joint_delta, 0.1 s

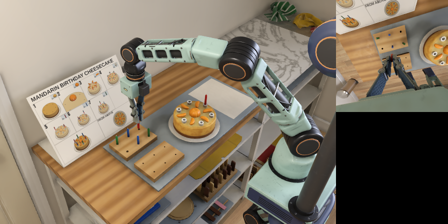R joints -46 36 -34 78 21 72 11, 546 229 191, 1 0 -100, -1 -100 0, 8. Torso joints 380. Base. Camera -165 855 1016, 51 -57 -65, -74 -67 1

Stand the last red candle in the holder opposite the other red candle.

R507455486574484474463492 B500500500
